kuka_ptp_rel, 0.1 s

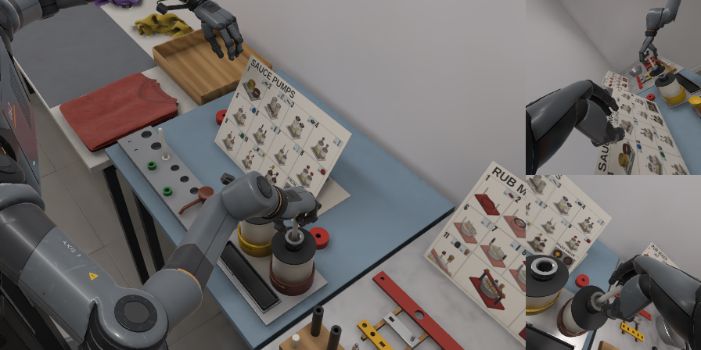R joints 42 69 -70 114 26 -44 64, 584 -186 1096, 8 0 -100, 96 26 8, 40, tips 17 19 124, 26 75 125, 6 75 124, -13 41 66. L joints 22 69 -15 92 118 -59 -57, 595 315 1204, 18 -32 -93, -46 81 -37, 34, tips 16 -21 124, 26 -72 125, 6 -72 125, -13 -40 66. Torso joints 897. Base. Camera 295 -784 1967, 23 63 -74, 94 -35 0

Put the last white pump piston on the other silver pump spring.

R: PTP_REL {A1 0.21, A2 0.29, A3 0.15, A4 0.41, A5 0.42, A6 -0.25, A7 -0.13}
R: GRIP(40.0)
